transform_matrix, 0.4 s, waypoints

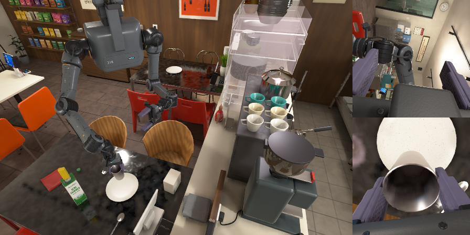R 500 -227 194, 2 7 -100, -25 -97 -7, 68. L 477 -14 483, 51 -86 0, 0 0 100, 94. Base. Camera 1342 -183 1212, -71 31 -63, 42 91 -3
right matrix: 0.969 -0.246 0.016 0.500 -0.247 -0.967 0.067 -0.227 -0.001 -0.069 -0.998 0.194; gripper: 0.068
left matrix: 0.862 0.001 0.507 0.477 0.507 0.001 -0.862 -0.014 -0.001 1.000 0.000 0.483; gripper: 0.094
base: 0.000 0.000 0.000

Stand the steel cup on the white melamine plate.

right matrix: 0.969 -0.245 0.005 0.504 -0.245 -0.969 0.002 -0.232 0.004 -0.003 -1.000 0.128; gripper: 0.061
left matrix: 0.863 0.001 0.506 0.478 0.506 0.000 -0.863 -0.014 -0.001 1.000 0.000 0.483
